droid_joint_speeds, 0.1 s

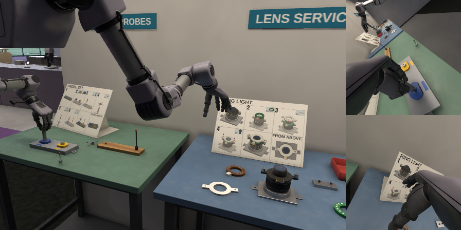R joints 18 18 88 4 -68 25, 585 -428 1120, 7 2 -100, 91 -41 5, 96, tips 15 -12 123, 26 105 124, 5 106 125, -16 106 122, -40 102 103. L joints 6 34 78 70 -90 -96, 388 411 981, 1 0 -100, -4 100 0, 9, tips 15 -35 124, 22 -59 125, 5 -59 126, -12 -42 56, -28 -40 51. Torso joints 716. Base. Camera -449 -623 1399, 90 34 -28, 36 -93 2

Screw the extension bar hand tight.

[-0.01, 0.00, 0.00, 0.00, 0.00, 0.00, 0.00, 0.000, 0.000, 0.000, 0.000, 0.000, 0.000, 0.000, 0.000, 0.000, 0.000, 0.000, 0.000, 0.000, 0.000, 0.000, -0.20, 0.12, 0.19, 0.19, 0.37, 0.46, 1.00, 0.000, 0.080, 0.025, 0.005, -0.040, 0.012, 0.000, -0.040, 0.011, 0.000, 0.000, 0.000, 0.000, 0.000, 0.000, 0.000, 0.000, 0.000, 0.00]
